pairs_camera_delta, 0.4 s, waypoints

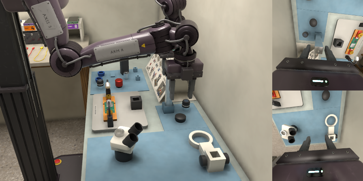R 149 15 823, 1 87 50, 99 -7 10, 50. L 150 -81 1067, 0 87 49, -99 7 -12, 50. Base. Camera 655, -1 -87 -49

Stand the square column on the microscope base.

R: position x=+0 y=+0 z=+0 rotation rx=-0.1 ry=+0.0 rz=+0.0 | L: position x=+1 y=+15 z=+8 rotation rx=-0.1 ry=+0.0 rz=-0.1 | base forward=+0 left=+0 turn_left=+0.0
